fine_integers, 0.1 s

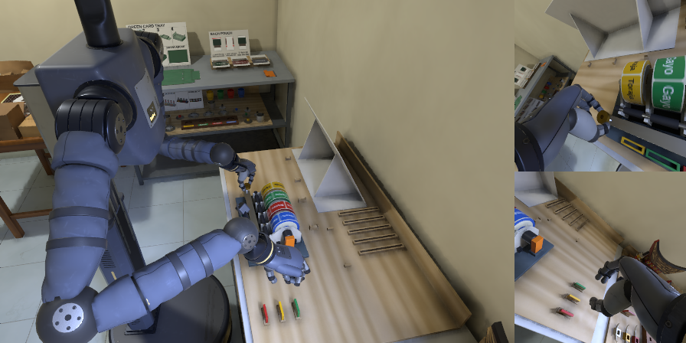R 446 -317 187, 0 0 -100, 99 13 0, 36, tips 15 21 124, 23 72 125, 6 73 125, -10 40 66, -22 39 60. L 364 136 100, 0 0 -100, -61 -79 0, 12, tips 16 -28 124, 15 -64 125, 7 -45 63, -10 -43 56, -22 -42 51. Base. Camera 358 -786 891, 4 78 -62, 100 -5 -1
44579,-31741,18703,20711,23608,11,3628,1482,2091,12386,2339,7181,12515,597,7255,12524,-998,3988,6636,-2161,3864,5991,36361,13637,10006,-29731,10106,15,1182,1565,-2770,12391,1507,-6400,12515,663,-4505,6290,-1029,-4307,5604,-2192,-4226,5095,0,0,0

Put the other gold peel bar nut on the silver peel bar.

44576,-31729,18707,20711,23607,10,3617,1508,2072,12389,2343,7186,12513,666,7309,12480,-999,3992,6644,-2146,3860,5995,36313,13777,9827,-29732,10103,20,0,1608,-3900,12123,1634,-5307,12211,661,-4510,6287,-1043,-4335,5599,-2123,-4147,5153,6,0,5
